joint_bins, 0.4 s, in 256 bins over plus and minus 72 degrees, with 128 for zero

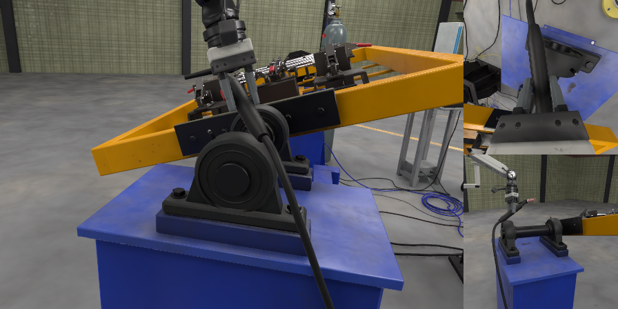R joints -21 35 83 -23 62 -35, 628 132 241, 17 -30 -94, -90 34 -27, 29. Camera 287 -360 343, 52 79 -31, 84 -54 4

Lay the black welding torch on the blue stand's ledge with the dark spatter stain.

110 124 136 130 135 157 0
